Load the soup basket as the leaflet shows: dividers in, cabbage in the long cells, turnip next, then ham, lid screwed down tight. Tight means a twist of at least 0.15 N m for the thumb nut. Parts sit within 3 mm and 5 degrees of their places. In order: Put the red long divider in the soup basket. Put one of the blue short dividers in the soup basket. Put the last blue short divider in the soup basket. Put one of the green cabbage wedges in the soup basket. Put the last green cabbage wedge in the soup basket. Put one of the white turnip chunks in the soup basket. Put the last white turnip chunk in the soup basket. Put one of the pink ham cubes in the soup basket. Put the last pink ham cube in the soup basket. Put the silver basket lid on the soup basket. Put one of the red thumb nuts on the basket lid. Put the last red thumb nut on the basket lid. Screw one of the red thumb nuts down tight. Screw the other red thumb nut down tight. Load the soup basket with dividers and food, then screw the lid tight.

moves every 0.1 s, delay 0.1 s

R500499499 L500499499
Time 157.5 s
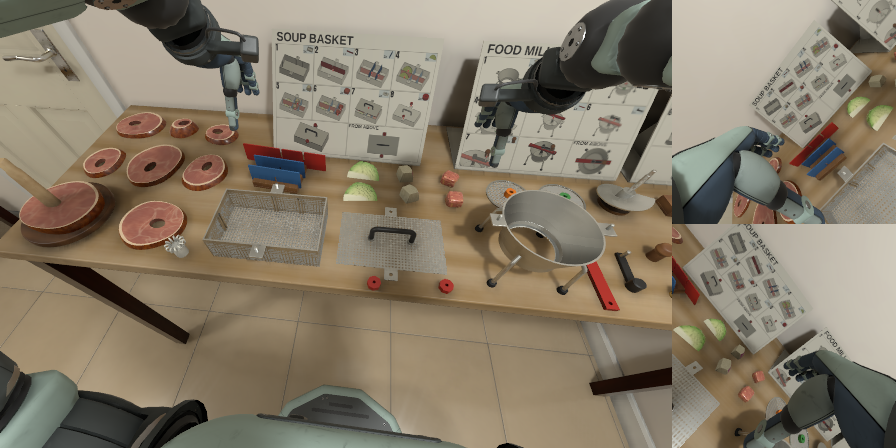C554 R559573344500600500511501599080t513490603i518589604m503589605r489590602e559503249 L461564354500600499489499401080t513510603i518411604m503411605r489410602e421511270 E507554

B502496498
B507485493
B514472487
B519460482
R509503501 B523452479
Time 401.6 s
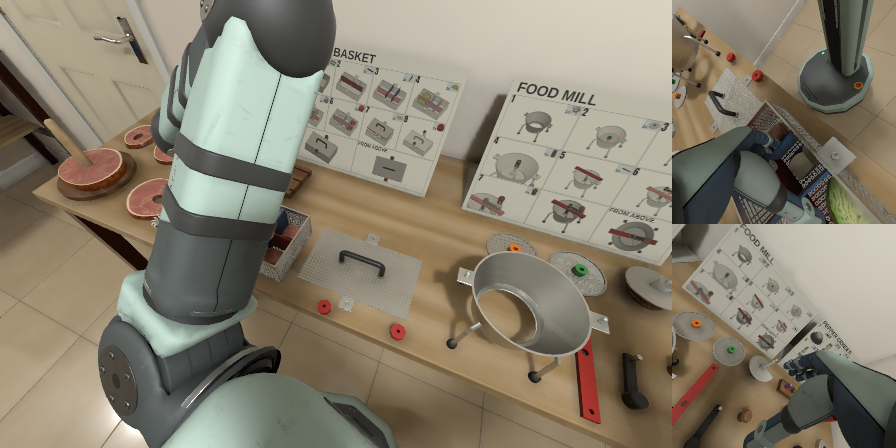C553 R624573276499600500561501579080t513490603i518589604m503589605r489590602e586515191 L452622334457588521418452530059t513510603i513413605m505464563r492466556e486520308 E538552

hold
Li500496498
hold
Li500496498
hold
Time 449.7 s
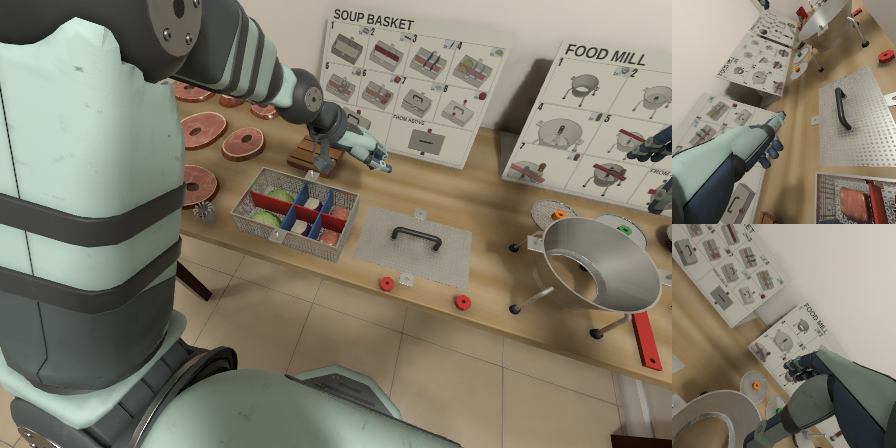C557 R602572314499600500532501595080t513490603i518589604m503589605r489590602e594514221 L510602346499600499411499454000t554420567i519432588m504429594r489434589e471511287 E519556

L532501495501475500500e515498483
L532500495501475500500e515500486
L532499495501475500500e516503489
L529498494500474500500e516504491
L525498493500476500500e516505494
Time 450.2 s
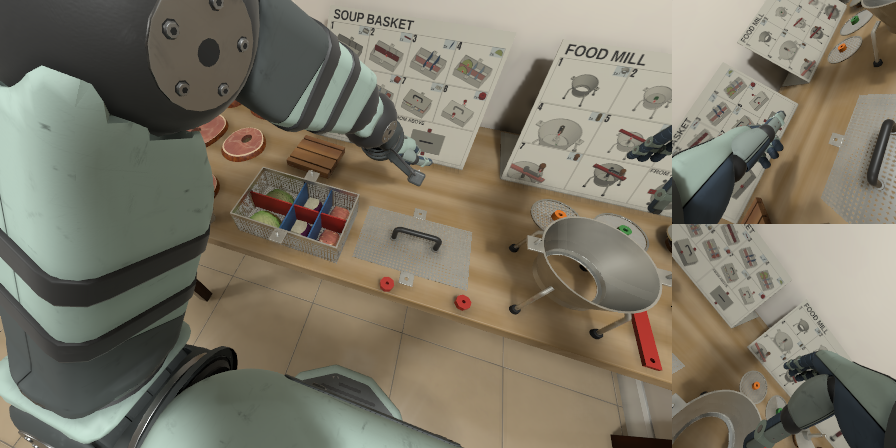C557 R602572314499600500532501595080t513490603i518589604m503589605r489590602e594514222 L528602344499600499441499419000t554420567i519432588m504429594r489434589e479511278 E519556

L515498495501485500500e511504497
Le505503499
L498500499500499500500
hold
hold
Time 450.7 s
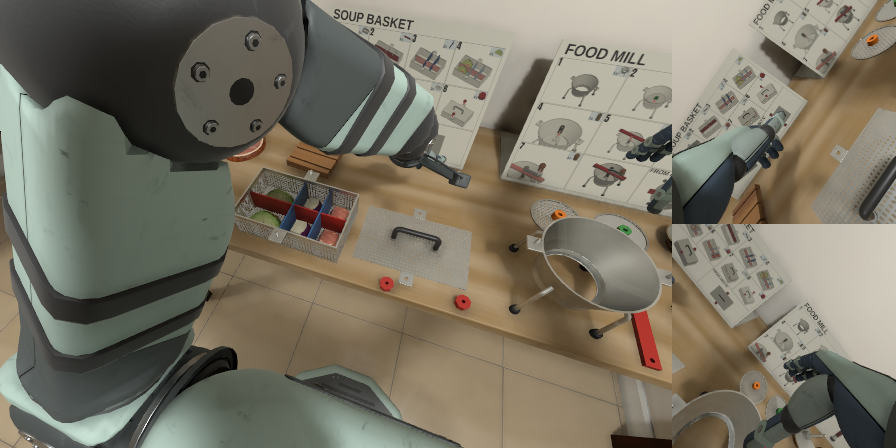C557 R602572315499600499532501595080t513490603i518589604m503589605r489590602e594514222 L533602342499600499457499410000t554420567i519432588m504429594r489434589e483512276 E519556

hold
hold
Le490500514
Le479500526
L498499500500500499500e475503532
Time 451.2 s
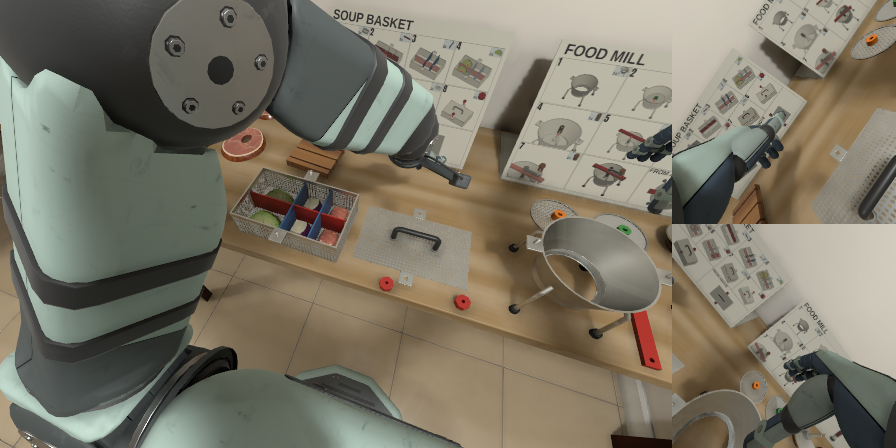C557 R602572315499600500532501595080t513490603i518589604m503589605r489590602e593514222 L533602342499600499457499410000t554420567i519432588m504429594r489434589e482512278 E519556

Le477506532
Le479510531
Le481514531
Le483517531
Le485519530
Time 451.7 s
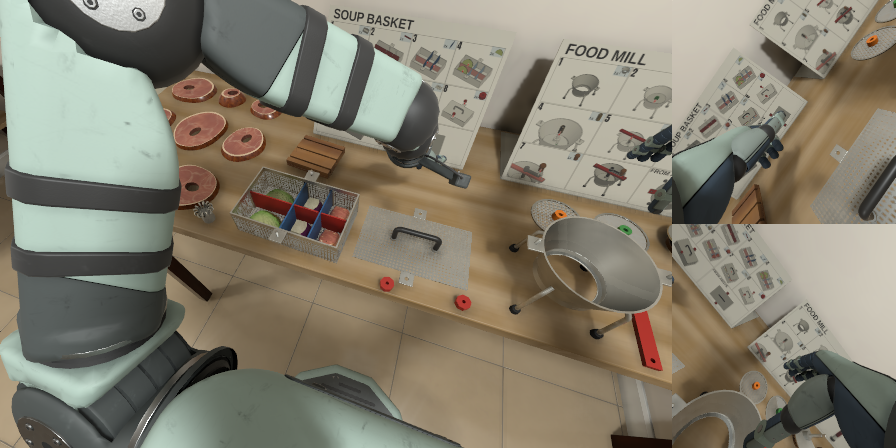C557 R602572314499600500532501595080t513490603i518589604m503589605r489590602e594514221 L533602342500600499457499410000t554420567i519432588m504429594r489434589e469515294 E519556

Le487521529
L502500492500498500500e497516519
L507500481500496500500e510506503
L511500471501495500500
L512500467501494500500
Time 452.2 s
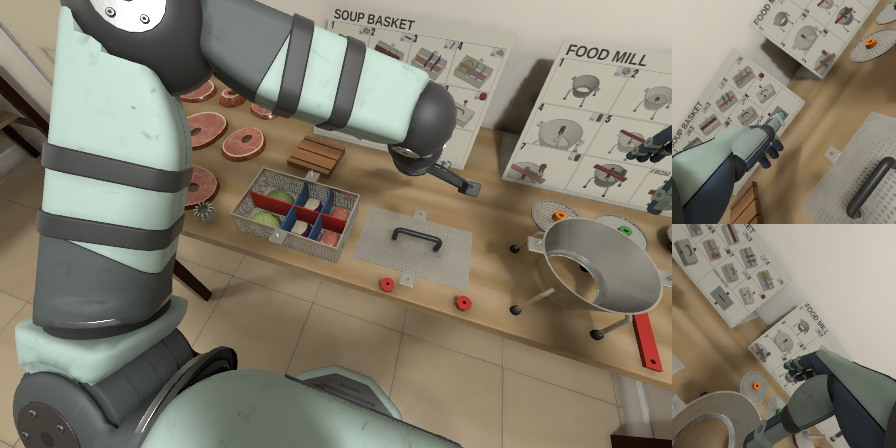C557 R602572314499600499532501595080t513490603i518589604m503589605r489590602e594514221 L535602337500600499461499408000t554420567i519432588m504429594r489434589e466523304 E519556

L511504470500494500500
L508511476500495500500
L505521483
L503528488
L502529490
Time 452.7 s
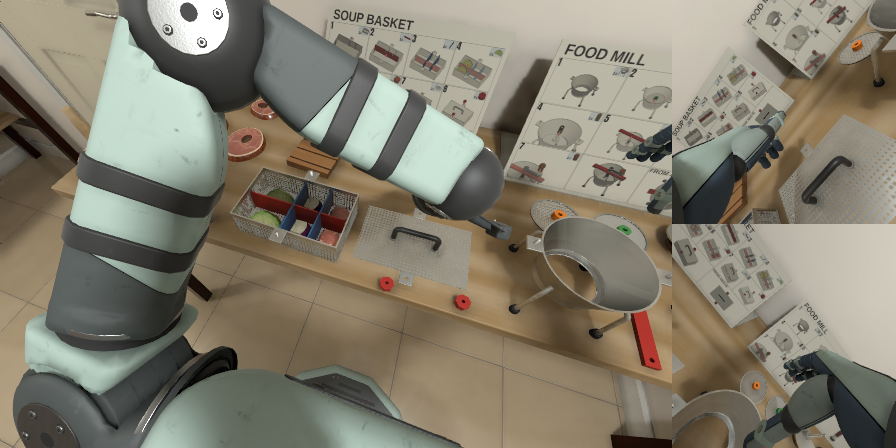C557 R602572315499600500532501595080t513490603i518589604m503589605r489590602e594514222 L540609325500600500468500405000t554420567i519432588m504429594r489434589e477523299 E519556

L501526490
L500518492
hold
hold
hold
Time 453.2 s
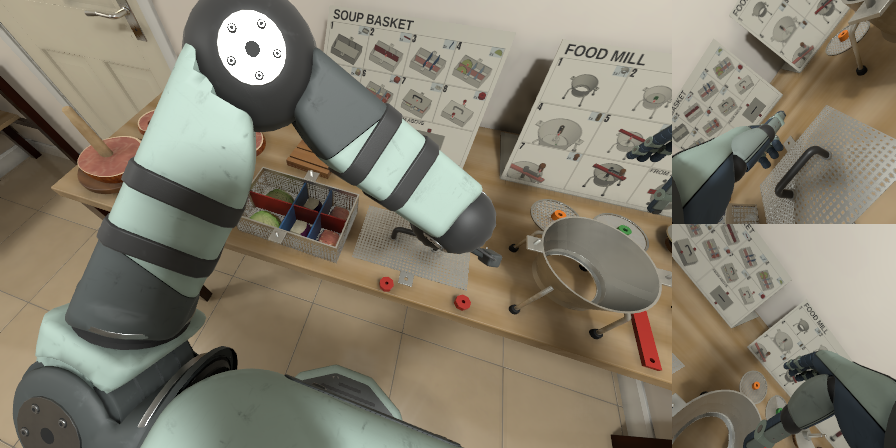C557 R602572314499600500532501595080t513490603i518589604m503589605r489590602e593514222 L541618321500600500468500405000t554420567i519432588m504429594r489434589e483528300 E519556

hold
hold
R499499499
hold
hold
L498499499
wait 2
L498501500
L498509499
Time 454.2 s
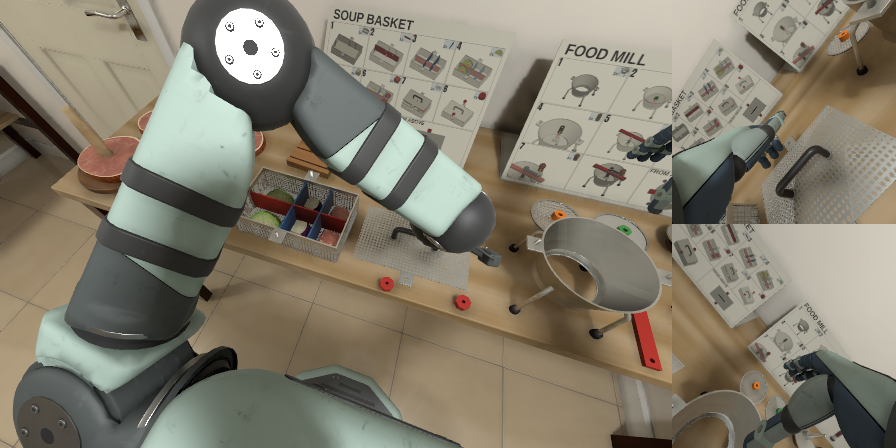C557 R602572314499600500532501595080t513490603i518589604m503589605r489590602e594514221 L541618321500600500468500405000t554420567i519432588m504429594r489434589e483528300 E519556

L497519499
L497524499
L498524500
L498522500
L498520499
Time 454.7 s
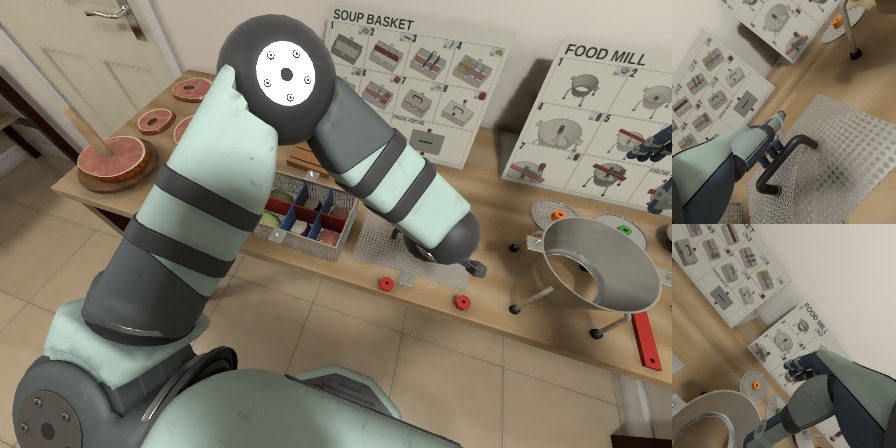C557 R602572314499600500532501595080t513490603i518589604m503589605r489590602e594514221 L540629321500600500468500405000t554420567i519432588m504429594r489434589e486533302 E519556

L498512499
hold
hold
L499499499
Li500504498m500505498r500504498
Li500511493m500512493r501512493
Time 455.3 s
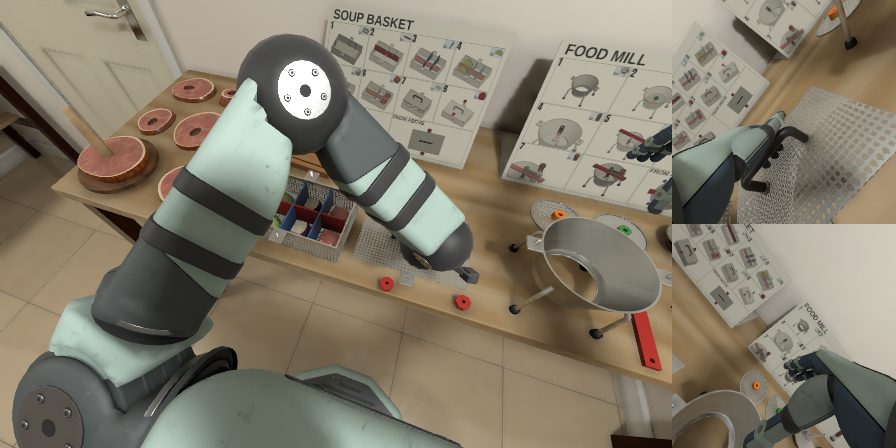C557 R602572314499600500532501595080t513490603i518589604m503589605r489590602e594514221 L540633321500600500468500405000t554420567i519433588m504430593r489434589e489536303 E519556

Li500516489m500517487r501517488
hold
Li500508492m500509491r500508491
Li500501499m500501499r500501499
Lt499499500i499502498m500502498r500502498
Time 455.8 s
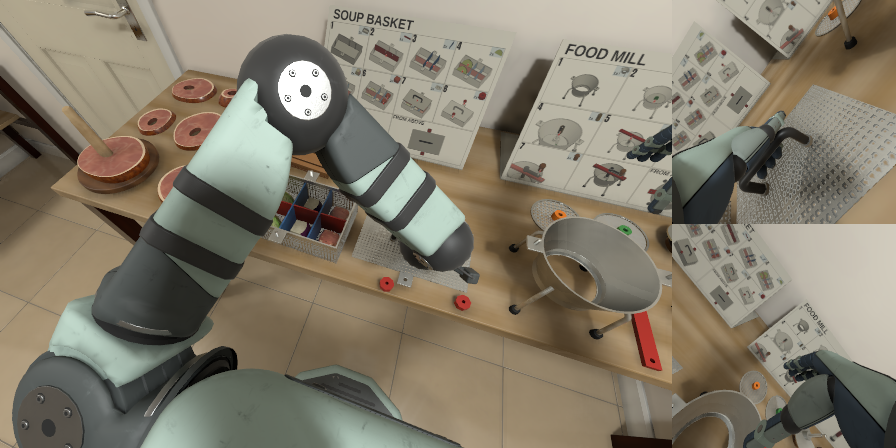C557 R602572314499600500532501595080t513490603i518589604m503589605r489590602e593514221 L540633321500600500468500405000t554420567i519450576m504449579r490453575e489536303 E519556

Lt497499500i499502497m500502497r500502497
Lt496498500m500503496
Li500503496m500503496r500503496
Lt496498499i500503496m500503496r500502497
Lt498499499
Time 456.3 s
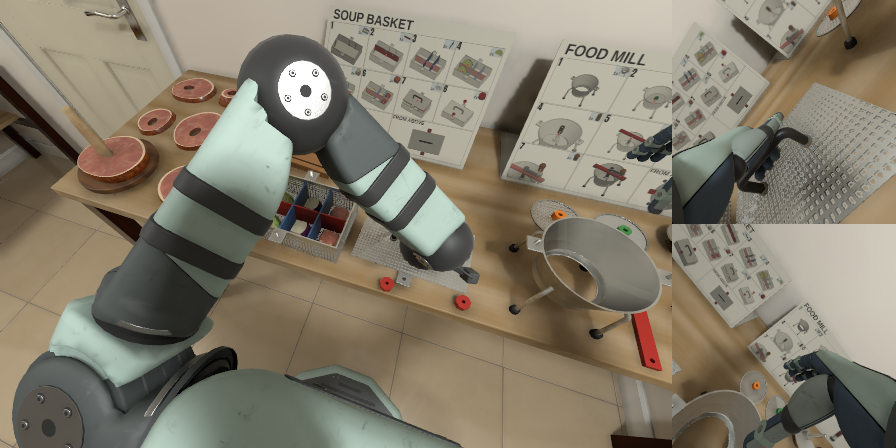C557 R602572314499600500532501595080t513490603i518589604m503589605r489590602e594514221 L540633321500600500468500405000t550418567i518453573m504452574r490456571e489536303 E519556

Lt498499499m500501498r500501498
Lt498499499i500501498m500501498
Lt498499500i500501499
L499497499
L499490500t499500500e495497502
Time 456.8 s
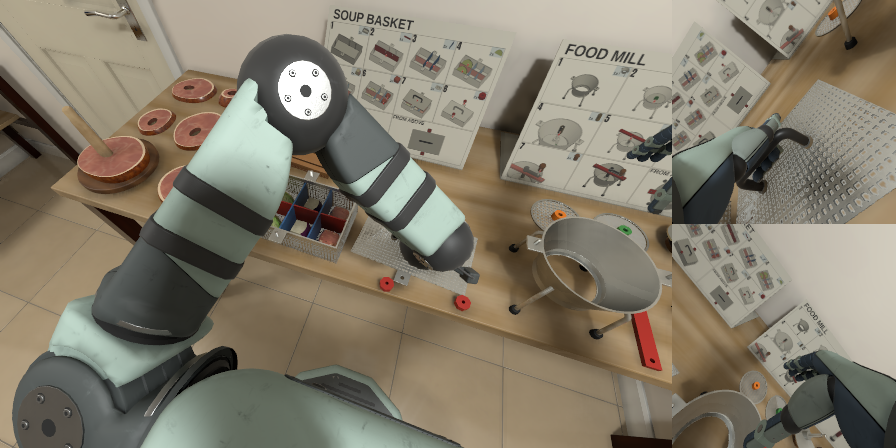C557 R602572314499600500532501595080t513490603i518589604m503589605r489590602e594514221 L540633321500600500468500405000t547416566i519455570m504454571r490457569e489536303 E519556

L499480500t501501500
L499468500
L498460499t503501501
L497455499t503501501
L495455499t503501501
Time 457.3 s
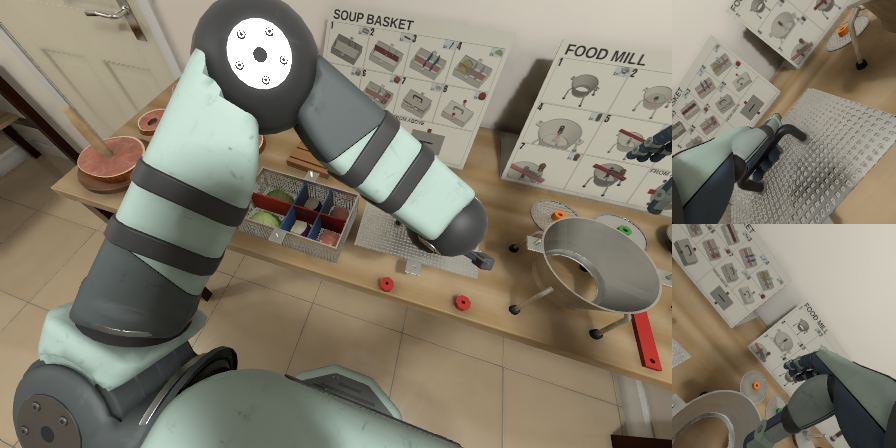C557 R602572314499600500532501595080t513490603i518589604m503589605r489590602e594514221 L540619321500600500468500405000t549417566i519455570m504454571r490457569e483529301 E519556

L481464504
L466475509t502501500
L455488512e454493512
L450496512500501500500e452498513
L448499511t501501500
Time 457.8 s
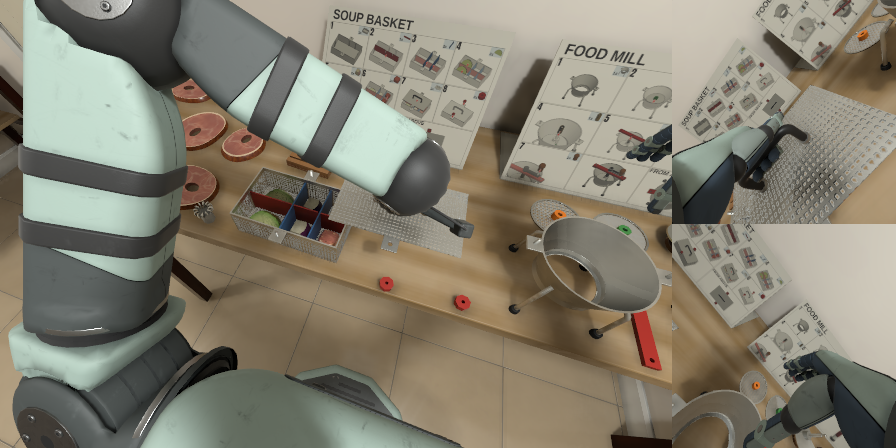C557 R602572315499600500532501595080t513490603i518589604m503589605r489590602e594514222 L525605325500600500468500405000t552418566i519455570m504454571r490457569e466519301 E519556

L448498510500501500500
L448498511
L449499513500501500500
L449499513e441516500
L450499512t501500501
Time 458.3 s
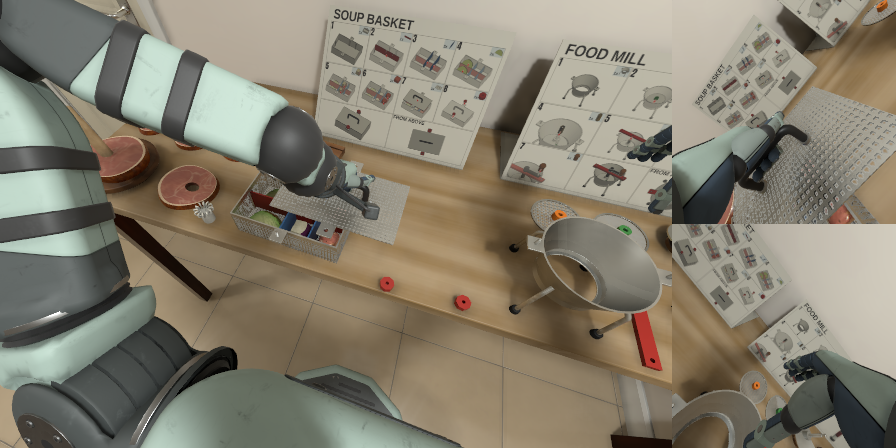C557 R602572314499600500532501595080t513490603i518589604m503589605r489590602e594514221 L498605332500600500466500406000t552419566i519455570m504454571r490457569e436521303 E519556

L454499510
L461500509500501500500
L474505506t500501500
L485509503
L493507501
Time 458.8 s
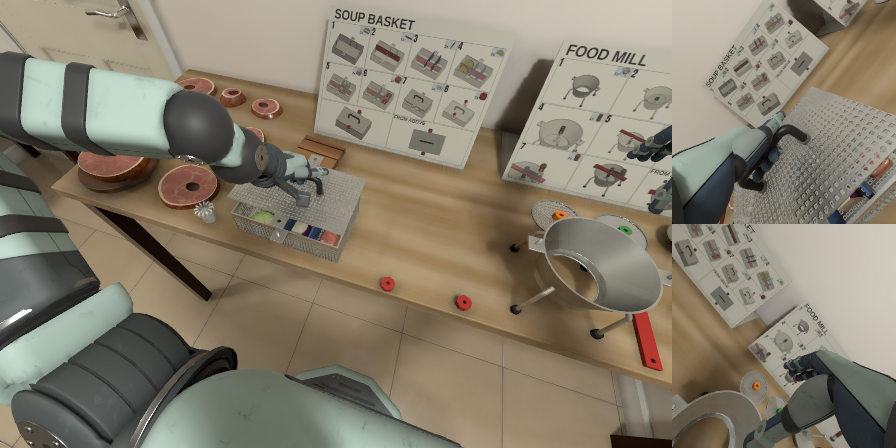C557 R603571314500600500532501595080t513490603i518589604m503589605r489590602e595514221 L479607337501600499465500406000t553419567i519455570m504454571r490457569e411531300 E519556

hold
hold
hold
hold
hold
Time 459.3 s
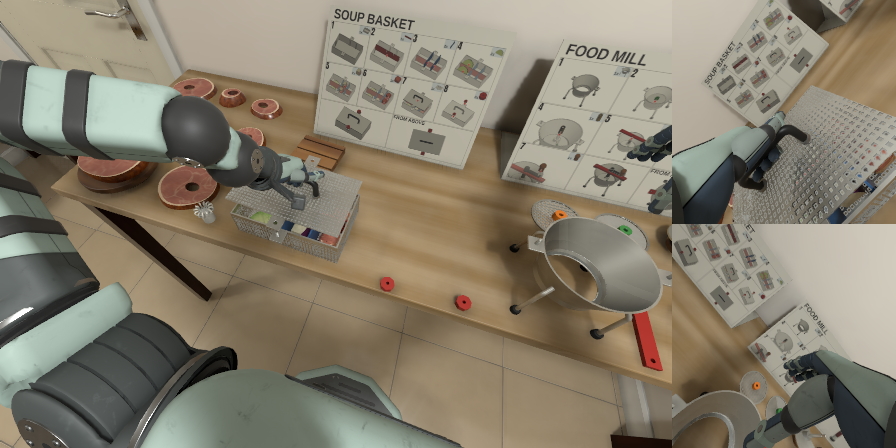C557 R602572314500600500532501595080t513490603i518589604m503589605r489590602e594514221 L478608337500600499465500406000t553420567i519455570m504454571r490457569e409533300 E519556

hold
hold
hold
L501499499
hold
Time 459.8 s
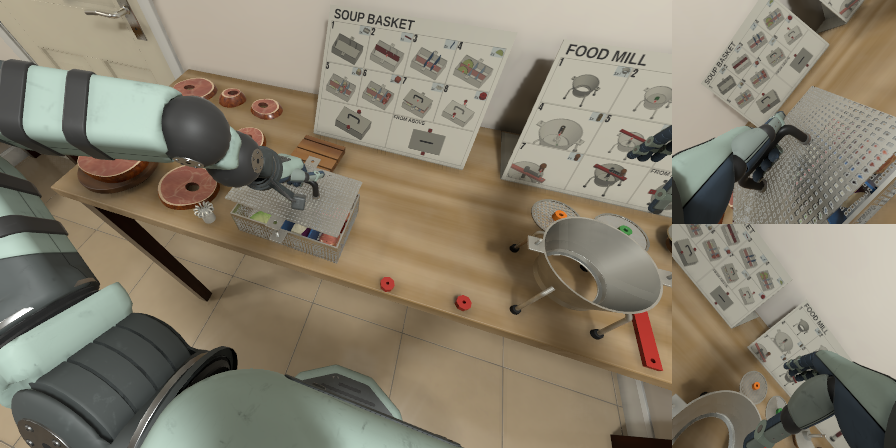C557 R602572314500600499532501595080t513490603i518589604m503589605r489590602e594514221 L478608337500600499465500406000t554420567i519455570m504454571r490457569e409533300 E519556

hold
hold
L498500496500499498500
L496503495499499496500
L497509496499499497500
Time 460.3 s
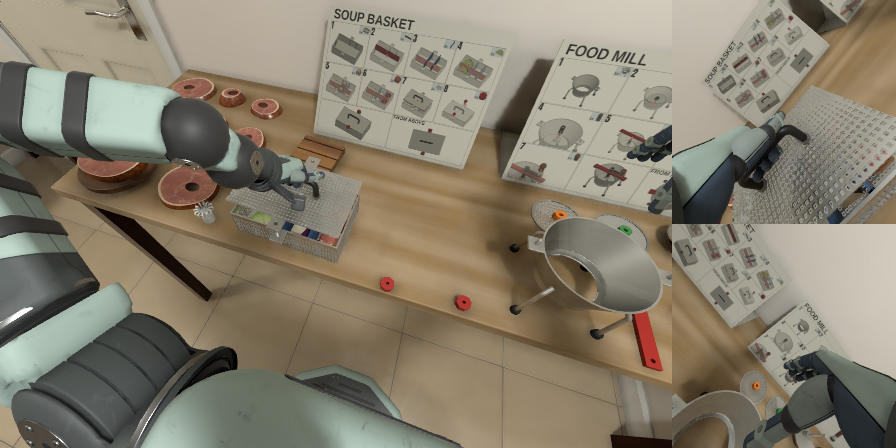C557 R602572314499600499532501595080t513490603i518589604m503589605r489590602e594514221 L478609337502600499466500406000t554420567i519455570m504454571r490457569e408533300 E519556

L498514498
L500510499
L501504500
L500500500
L498500498
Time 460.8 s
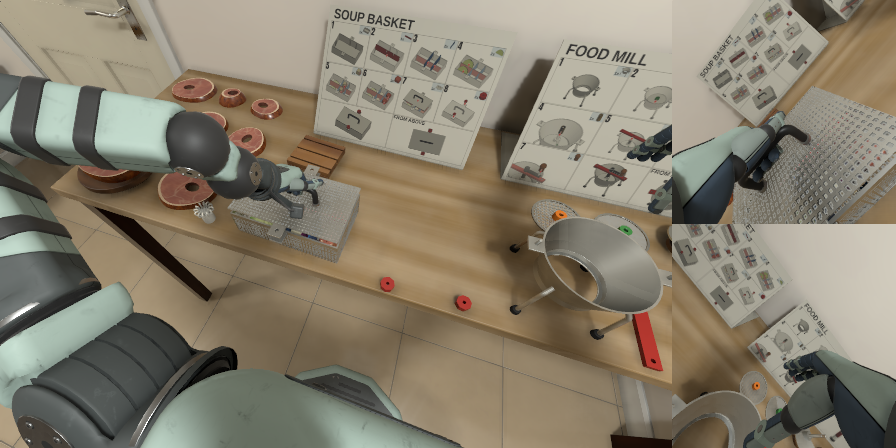C557 R602572314500600499532501595080t513490603i518589604m503589605r489590602e594514221 L477614336504600498466500406000t554420567i519455570m504454571r490457569e407537301 E519556

hold
L499500497
hold
L502500498
hold
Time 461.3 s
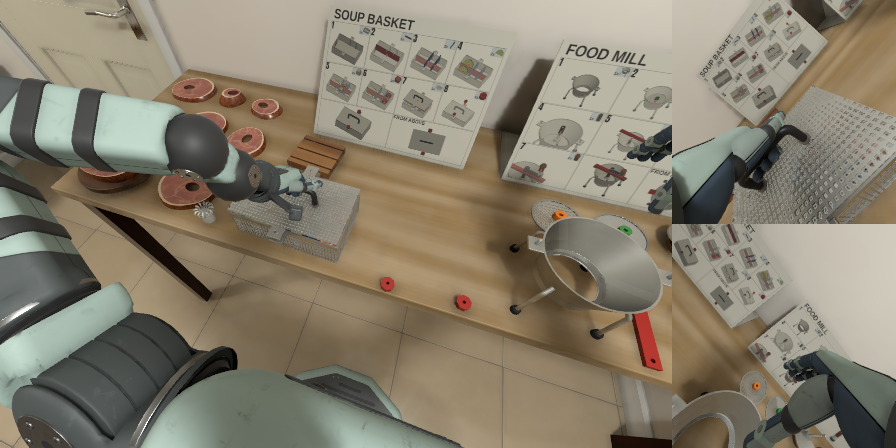C557 R602572314500600499532501595080t513490603i518589604m503589605r489590602e594514221 L477614336504600498466500406000t554420567i519455570m504454571r490457569e407537301 E519556

L502499500
L500499501
hold
L498500500
L498500499
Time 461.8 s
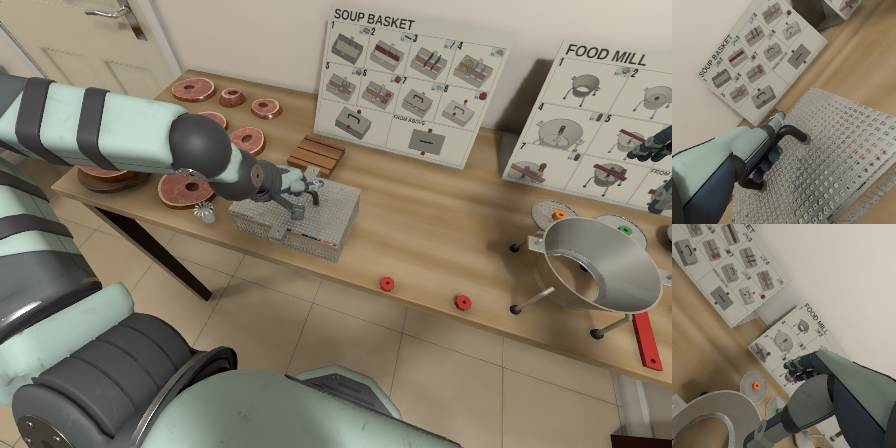C557 R602572314500600499532501595080t513490603i518589604m503589605r489590602e594514221 L477615336504600498466500406000t554420567i519455570m504454571r490457569e408537302 E519556

L499501498
L501503498
L501505499
L500506499
L499505499
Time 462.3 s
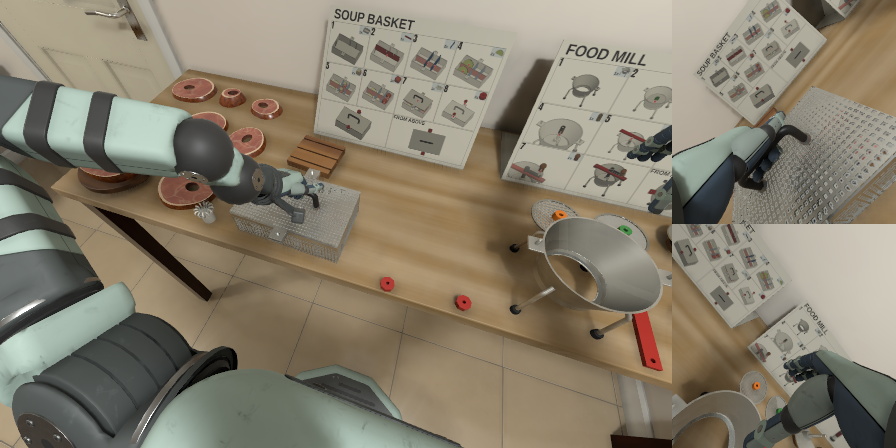C557 R602572314500600500532501595080t513490603i518589604m503589605r489590602e594514221 L477617336504600498466500406000t554420567i519455570m504454571r490457569e408537302 E519556

hold
L500501498
hold
hold
Li500497501m500498503r500498501
Li500497502m500497505r500498503
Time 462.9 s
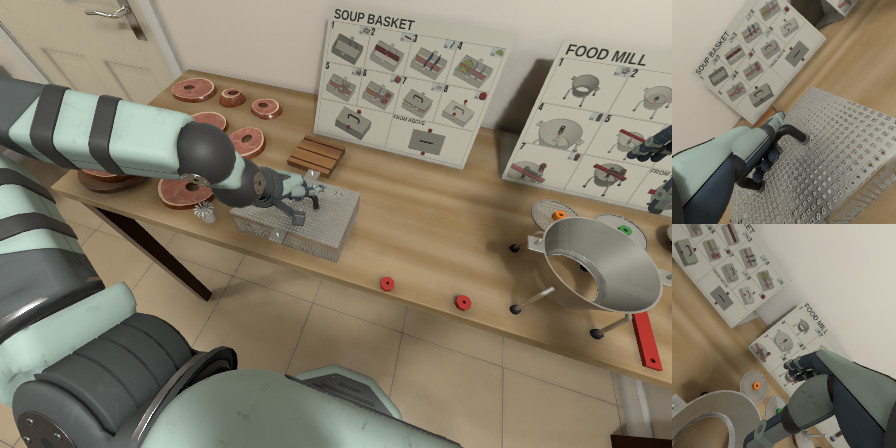C557 R602572314500600500532501595080t513490603i518589604m503589605r489590602e594514221 L477618336504600498466500406000t554419566i519455570m504454571r490457569e408538303 E519556

Lt500500501i500493508m500493509r500494508
L499499499i500490511m500491514r500491511
L499498499i501486512m500483515r499482515
L499498499t500500501i501486509r499487509
L499497499i501489506m500487506r499489505
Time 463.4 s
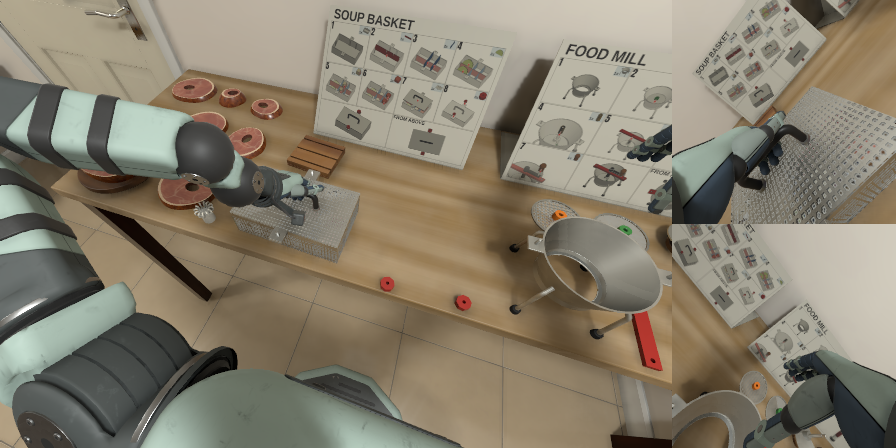C557 R602572314500600500532501595080t513490603i518589604m503589605r489590602e594514221 L477618336504600498466500406000t554419567i519441584m504439590r490442585e408538303 E519556

L499496499t501501500r500494503
L500496499501501501500t500500499m500496501
L500493499
L500481500501500502500e501493496
L501469499501501502500e500488490
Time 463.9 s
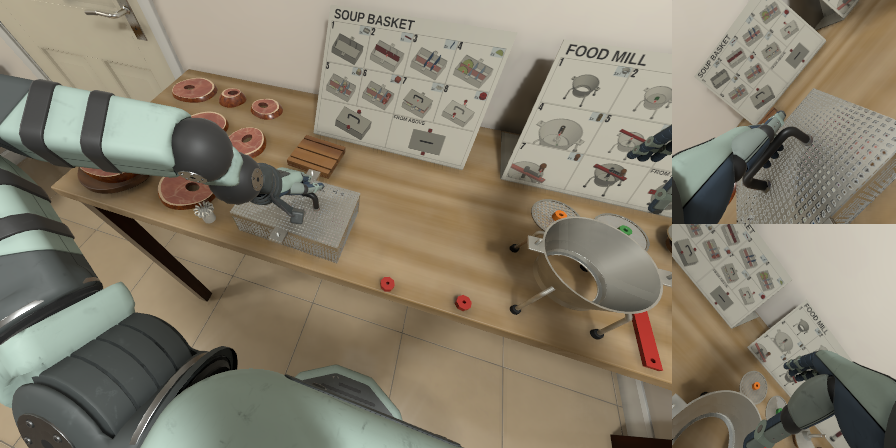C557 R602572314500600499532501595080t513490603i518589604m503589605r489590602e594514221 L477615336503600499465500406000t554420567i520433588m504430593r489434589e408537302 E519556

L505466496500503502500
L510470491500507502500
L520484484501515501500
L529497477500523500500
L533503473500526500500
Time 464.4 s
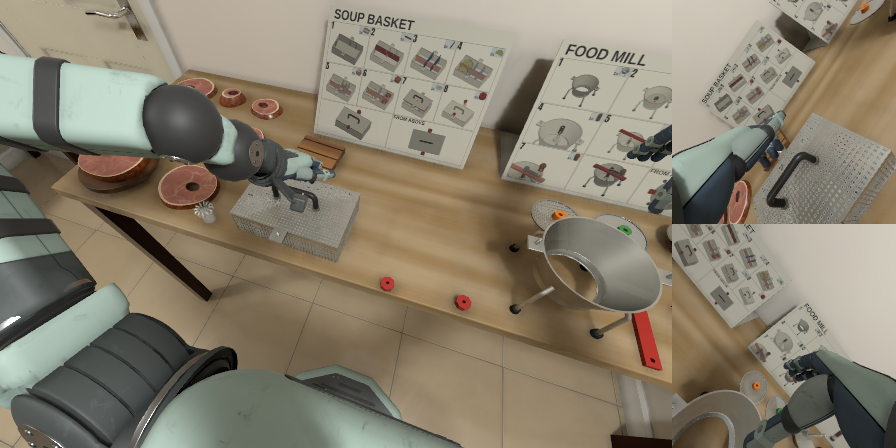C557 R602571315500600500532501595080t513490603i518589604m503589605r489590602e594514222 L484602332500600500450500413000t554420567i520433588m504430593r489434589e409530298 E519556

L534503472500527500500
L534502473500527500500
L535502473500526499500
L536503472499526499500e521502516
L536503471499527500500e524502517
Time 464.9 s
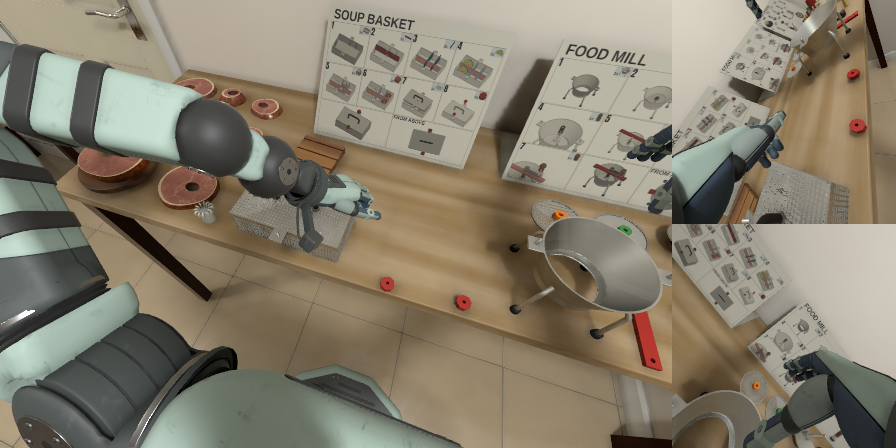C557 R602572314500600500532501595080t513490603i518589604m503589605r489590602e594514222 L503604317500600500415500447000t554420567i520433588m504430593r489434589e416529302 E519556

L535503472500527500500
L533504473500526499500
L527508478500523499500
L521514484500520499500
L514525489499512499500
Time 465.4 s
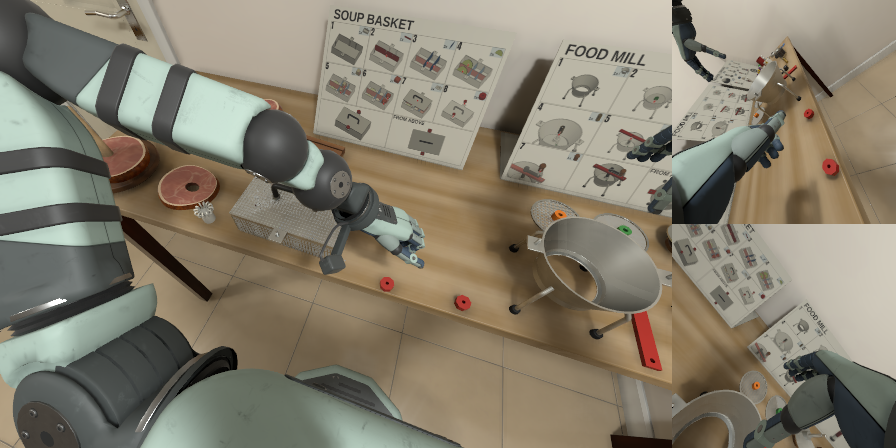C557 R602572314500600500532501595080t513490603i518589604m503589605r489590602e594514222 L520607304499600500400500491000t554420567i520433588m504430593r489434589e430530310 E519556

L508534492
L503535496500500500500
L501530499
L499517500
L498506499
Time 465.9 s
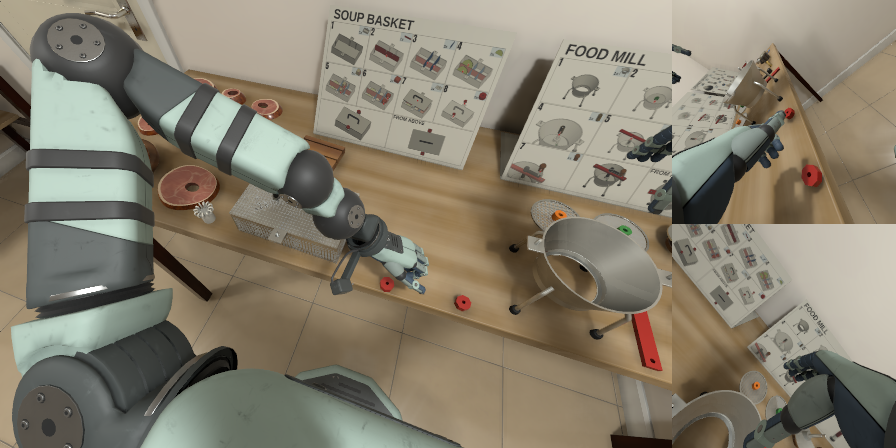C557 R602572314500600500532501595080t513490603i518589604m503589605r489590602e594514221 L524623302499600500400499498000t554420567i520433588m504430593r489434589e440538317 E519556

L499500499
hold
hold
Lt506508505i499498505m500503499r500501499
Lt510530520i497491513m500516494r500510497
Lt497556533i495483515m500527484r501523487
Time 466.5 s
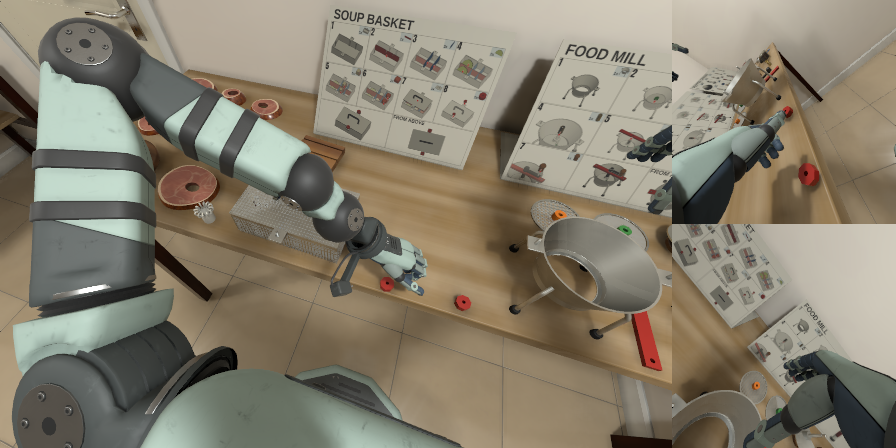C557 R602572314499600500532501595080t513490603i518589604m503589605r489590602e594514221 L524624302500600500400500498000t556421568i520432590m504430593r489434589e440539318 E519556

Lt465573532i494483509m501528475r502528477
Lt451561518m501517478r502520474
Lt464537504i498497500r501509483
Lt484518497m500502494r501502492
Lt492507498m500501497r500501495
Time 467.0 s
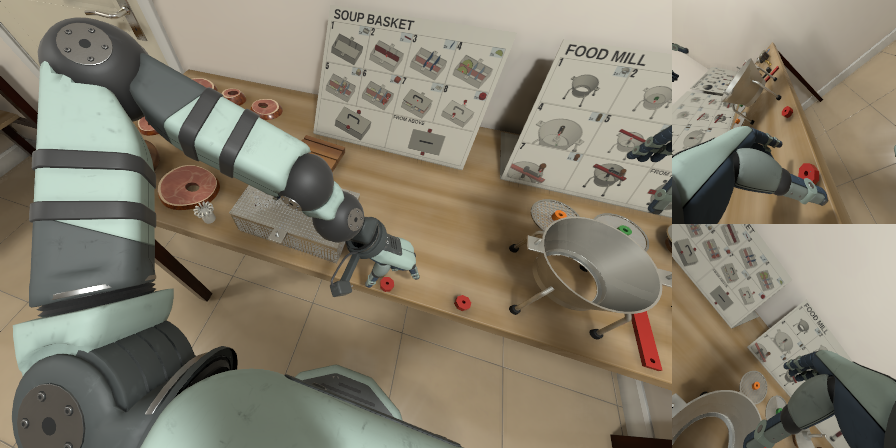C557 R602572314499600500532501595080t513490603i518589604m503589605r489590602e594514221 L524624302500600500400500498053t521503606i513411604m505463565r491465561e441539318 E519556

L499501499t495498500i500502501
L499508499500501500500t497492501i500505501e501510505
L499516499t499489501i500508501
L499519499t499489500i500509500
L499518499t499490500i499509500
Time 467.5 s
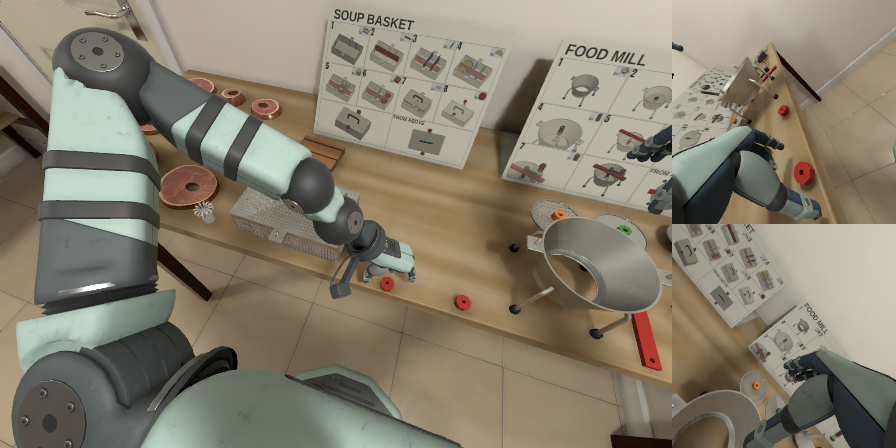C557 R602572314499600500532501595080t513490603i518589604m503589605r489590602e594514221 L523627302499600500400499499048t513502605i513418605m505463563r491466556e441542320 E519556

L499511499t500490500i500510500
Lt500496500i500505500
L499500499t500497500i500504500
Li500504500
Lt500498500
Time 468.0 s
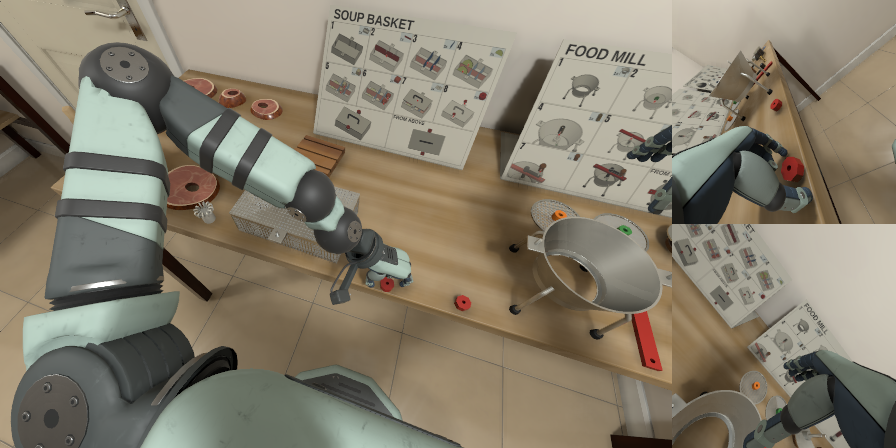C557 R602572314500600500532501595080t513490603i518589604m503589605r489590602e594514221 L523633302499600500400499499031t513490605i513430605m505463563r491466556e443546321 E519556

Lt500497500i500505500r500500499
Lt501484497i501516497m500500498r500500498
Lt500499500i500503500m501500500r500501500
Lt500499500i500501500m500500501r500500501
Lt500499501i500501501m500500501
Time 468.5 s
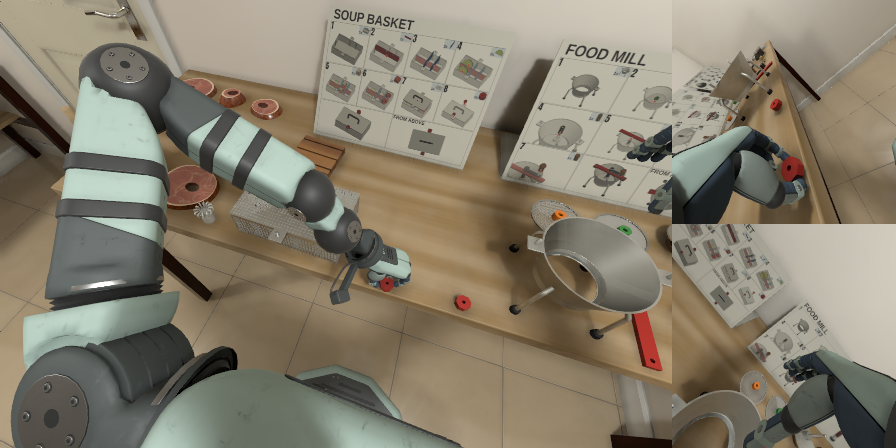C557 R602572314499600500532501595080t513490603i518589604m503589605r489590602e594514221 L523633302500600500400500499015t513481604i513442604m505464561r491466555e442546321 E519556

Lt500496500i500504500
Lt500495500i500504500
Lt500495500i500504500
Lt500495500i500504500
Lt500494499i500505499m500500499r500500499
Lt500490497i501509497m500500497r500500497
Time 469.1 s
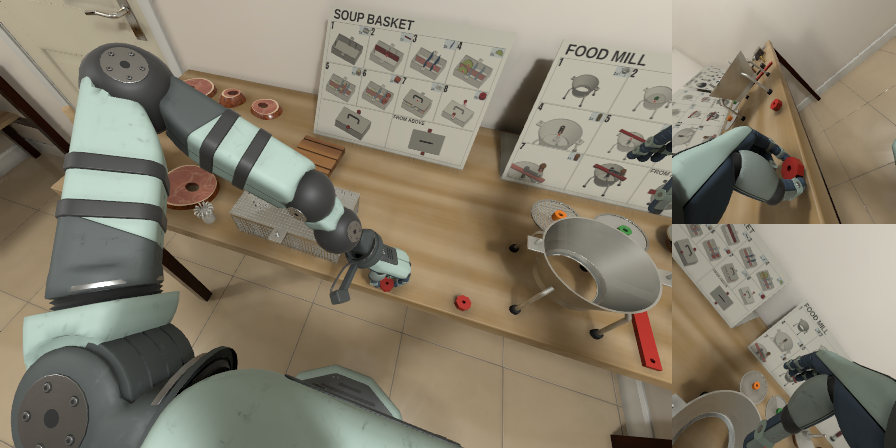C557 R602572314499600500532501595080t513490603i518589604m503589605r489590602e594514221 L523633302500600500400500499012t513479605i513443606m505464562r491466556e442546321 E519556

Lt501489497i502511497
Lt501488497i502512497m500500497r500500498
Lm500500497r500500498
Lr500500498
Lm500500497r500500498
hold
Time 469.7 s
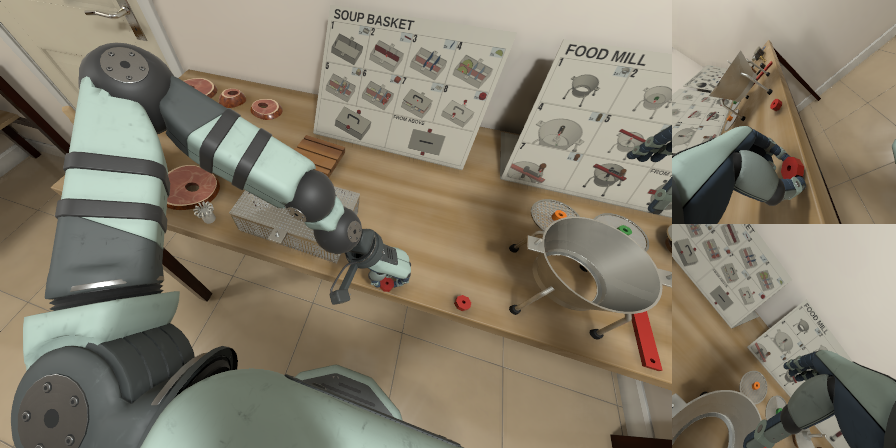C557 R602572314499600500532501595080t513490603i518589604m503589605r489590602e594514221 L523633302500600500400500499011t513478605i513444605m505463557r491466551e442546321 E519556

Lm500500497r500500498
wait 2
L499484499m500499499r500499498
L499467500
L498455500
L496451500
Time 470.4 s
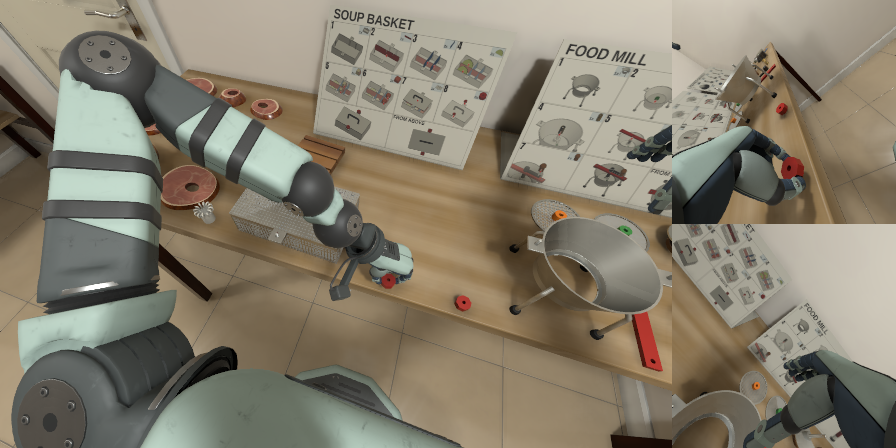C557 R602572314499600499532501595080t513490603i518589604m503589605r489590602e594514221 L523626302500600500400500499011t513478605i513444605m505463553r491465548e441541318 E519556

L489453503500501500500t502488497m500500499r500499499e473480482
L480459507e464490483
L465474513500502500500
L453488517500503500500
L446496519500503500500
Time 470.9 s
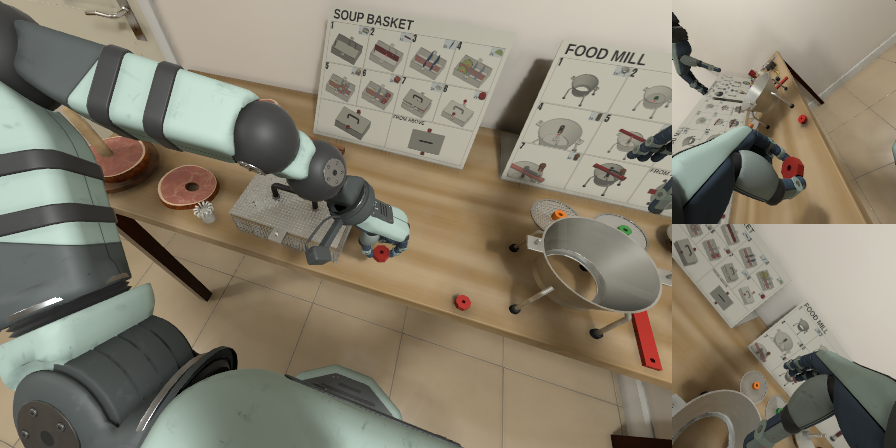C557 R602572314499600500532501595080t513490603i518589604m503589605r489590602e594514222 L515604305500600500400500501012t513478605i513444605m505463552r491464547e423532309 E519556

L445498520500503500500
L446499520500503501500
L447501519500503501500
L450502518500504501500
L454503516500504501500
